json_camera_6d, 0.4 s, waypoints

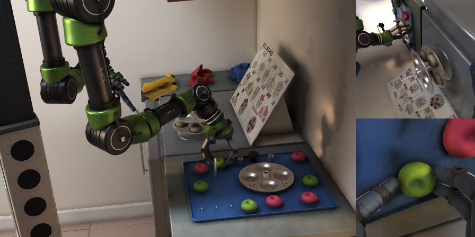R 140 139 1627, 6 90 42, -96 -7 29, 37, tips 0 -27 145, 12 28 146, -12 27 146. L -193 -84 1901, 59 60 -54, 15 58 80, 126, tips 0 75 145, 12 -74 147, -12 -74 147. Base. Camera 1704, -7 -90 -42
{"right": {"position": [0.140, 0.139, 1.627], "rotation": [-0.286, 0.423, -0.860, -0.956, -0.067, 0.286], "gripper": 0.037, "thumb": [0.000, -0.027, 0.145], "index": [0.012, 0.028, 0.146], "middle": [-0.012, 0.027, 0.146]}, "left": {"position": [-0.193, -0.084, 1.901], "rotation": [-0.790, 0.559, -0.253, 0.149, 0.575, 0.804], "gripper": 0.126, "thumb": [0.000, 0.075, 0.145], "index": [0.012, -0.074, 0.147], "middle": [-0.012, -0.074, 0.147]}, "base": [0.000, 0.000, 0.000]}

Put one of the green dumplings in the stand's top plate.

{"right": {"position": [0.137, 0.090, 1.613], "rotation": [-0.262, 0.425, -0.866, -0.963, -0.056, 0.264], "gripper": 0.023, "thumb": [0.000, -0.022, 0.144], "index": [0.012, 0.024, 0.146], "middle": [-0.012, 0.023, 0.146]}, "left": {"position": [-0.193, -0.084, 1.901], "rotation": [-0.789, 0.560, -0.253, 0.150, 0.575, 0.804], "gripper": 0.126, "thumb": [0.000, 0.075, 0.145], "index": [0.012, -0.074, 0.147], "middle": [-0.012, -0.074, 0.147]}, "base": [0.000, 0.000, 0.000]}
